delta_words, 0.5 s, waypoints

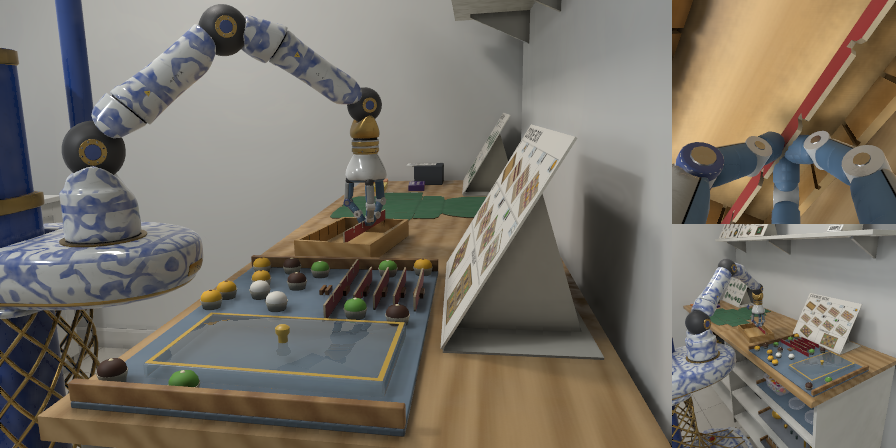R 59 247 1299, -1 100 1, 92 1 -38, 0, tips 0 -8 145, 5 5 144, -5 5 143. Base. Camera 307, -1 19 98, 100 4 0

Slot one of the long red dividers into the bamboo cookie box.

R down 9 open 24t500522485i474483477m523484479 B500500500
